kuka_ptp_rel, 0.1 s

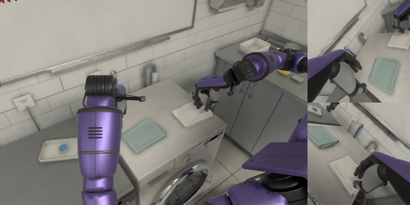R joints 78 21 -77 122 43 -96 76, 633 13 63, 0 0 -100, 97 26 0, 20, tips 26 59 218, 42 105 219, 11 105 219, -17 70 115, -37 68 105. L joints 47 57 -15 111 74 -90 2, 720 499 173, 0 0 -100, -86 50 1, 69, tips 26 -35 217, 42 -130 219, 11 -130 219, -17 -70 115, -38 -69 104. Torso joints 404. Camera 60 766 898, 61 -43 -67, -57 -82 1

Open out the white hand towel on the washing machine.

R: PTP_REL {A1 -0.12, A2 -0.28, A3 -0.13, A4 0.46, A5 -0.64, A6 -1.00, A7 1.24}
R: GRIP(26.2)
L: GRIP(69.5)
